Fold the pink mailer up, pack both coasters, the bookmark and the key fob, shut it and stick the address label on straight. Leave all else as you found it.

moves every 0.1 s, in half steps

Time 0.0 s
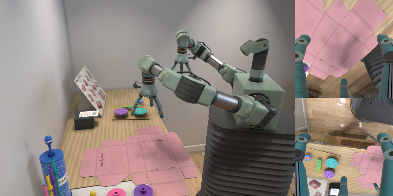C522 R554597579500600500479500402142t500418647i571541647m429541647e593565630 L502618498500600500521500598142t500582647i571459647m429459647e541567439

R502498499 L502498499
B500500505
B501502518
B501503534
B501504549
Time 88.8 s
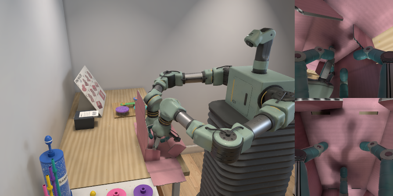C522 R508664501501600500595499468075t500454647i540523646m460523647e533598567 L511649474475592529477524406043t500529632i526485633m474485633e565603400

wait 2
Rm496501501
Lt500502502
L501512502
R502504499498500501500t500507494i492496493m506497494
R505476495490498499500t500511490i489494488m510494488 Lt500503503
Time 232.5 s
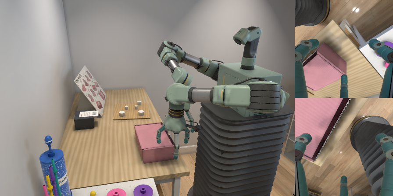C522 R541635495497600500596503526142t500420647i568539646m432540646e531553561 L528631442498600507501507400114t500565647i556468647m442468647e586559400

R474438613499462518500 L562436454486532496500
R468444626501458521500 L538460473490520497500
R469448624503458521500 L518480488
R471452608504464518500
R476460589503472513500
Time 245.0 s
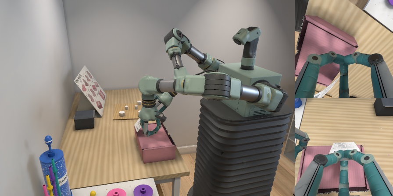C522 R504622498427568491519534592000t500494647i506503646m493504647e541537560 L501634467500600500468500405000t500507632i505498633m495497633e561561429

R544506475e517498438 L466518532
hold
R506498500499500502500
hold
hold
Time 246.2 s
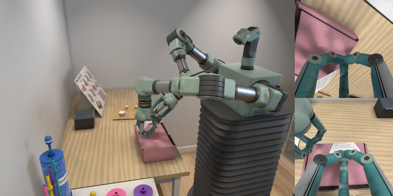C522 R507623496424564490518535592000t500494647i506503646m493504647e543536552 L498635470500600500468500405000t500507632i505498633m495497633e558564434

R504498501
R510502501500498500500
R516510502500496500500
R518518503
R516526502
R519530505
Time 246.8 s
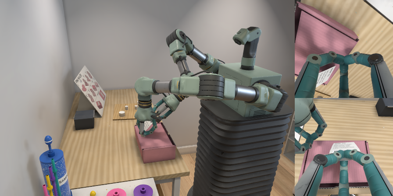C522 R509626496424564489516535592000t500494647i506503646m493504647e542538551 L498635470500600500468500405000t500507632i505498633m495497633e558564434

R528536510
R532542511
R535546509
R529546508
R523540506
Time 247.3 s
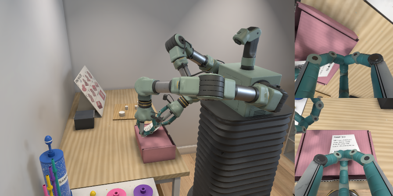C522 R515635498424564489516535592000t500494647i506503646m493504647e541543545 L498635470500600500468500405000t500507632i505498633m495497633e558564434

R515530504
R510518503
hold
hold
hold
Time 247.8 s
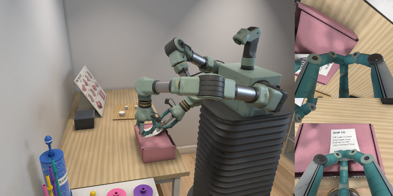C522 R517640498424564489516535592000t500494647i506503646m493504647e540547542 L498635470500600500468500405000t500507632i505498633m495497633e558564434

R500498500500502500500
R499498498500506500500
R497498495500508500500
R497498497498508499500
R499496498
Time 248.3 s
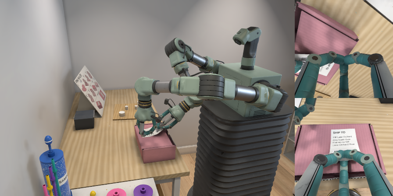C522 R517640497424564492520535592000t500494647i506503646m493504647e540547541 L498635470500600500468500405000t500507632i505498633m495497633e558564434

hold
hold
hold
L502508532
L502520563
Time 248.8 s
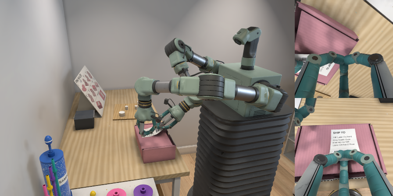C522 R516640497424564492520536591000t500494647i506503646m493504647e540547541 L498635470500600500468500405000t500507632i505498633m495497633e557564435

L502536594
L503544604
L502546602500498500500
L501542589
R502498501 L501540556
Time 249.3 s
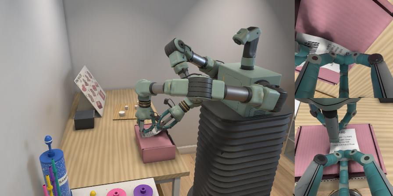C522 R516640497424564492520536591000t500494647i506503646m493504647e540547541 L497645492500600500469500405000t500507632i505498633m495497633e551570448

L503538528
L503528505
hold
Lm523513475
hold
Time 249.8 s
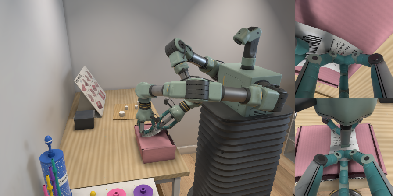C522 R516640497424564492520536591000t500494647i506503646m493504647e540548541 L497649495499600500469500405000t500507632i505498633m495497633e550573451

hold
R502496501t500506497i494496496m508495495
R502494501t500499500i499500500m501500500
R502492501t500498500i501501500m499501500
R502490501t500497500i502501500m498501500
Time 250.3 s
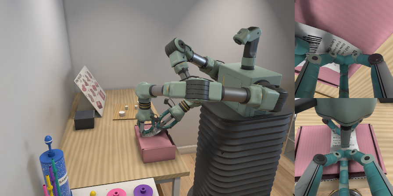C522 R516640497424564492520536591001t500492647i507504646m492505648e540547541 L497649495499600500469500405000t500507632i505498633m495497633e550573451

R502490501t500497499i503502499m497501499
R505488503t500492500i507504500m494503499
R519488505t500488500i511506500m490505497
R537486510i509505501m491505497e516484486
R555482511t500494500m494503496e524478480
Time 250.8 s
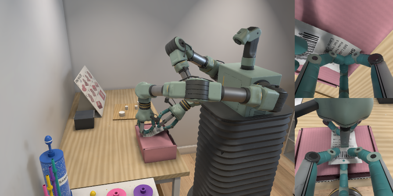C522 R518638498424564492520536591025t500481647i516510646m480511648e541546541 L498649495500600501469500405000t500507632i505498632m495497632e550573451

R566474516e527472483
R565458528m500500496e524464504 L503512497t500483486
R554444546m501500498e517452536 L504508499
R528438572496506491500m502500499e500448591 L514494502
R508440595491510479500m502500501e485454649 L528482505
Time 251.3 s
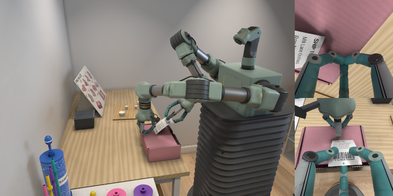C522 R530629505424565492521536591029t500478647i518511646m478512644e546536544 L498649495499600500469500405000t500507632i505498632m495498633e550573451

R490448615485518465500m503499501e472470712 L542482507
R479458625481524456500e476496750 L547490509
R473466631481528449500m502499501e496522762 L538512506
R470468629481530449500m502499501e521538746 L522524504
R472472613483528454500e533542701 L510522501
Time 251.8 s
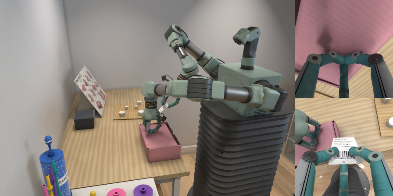C522 R525621533448585493548536580027t500478647i518511647m481511646e544535596 L505649497499600500469500405000t500507632i505498632m495498632e551571446

R478478591488524461500m501499501e535540646 L506508500
R485486556492516475500e523526583 L516494502
L529480506
L544478508
L552488508
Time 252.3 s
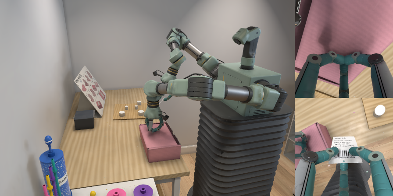C522 R522618545464593492563531571027t500478647i518511647m482510647e549540616 L509647498500600500469500405000t500507632i505498633m495498633e552569445

L544512506
L528528503
Rm499500500 L510526501
L504510499
L505492497
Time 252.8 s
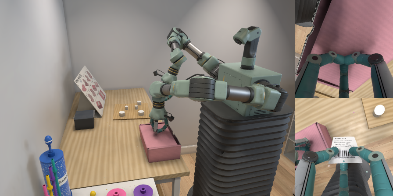C522 R522618545463593493563531571027t500478647i518511647m482510647e549540615 L514650499499600500469500405000t500507632i505498632m495498632e553569443

L505474497
L505456497
Rm500501500 L504448499
L504462499
L504480499
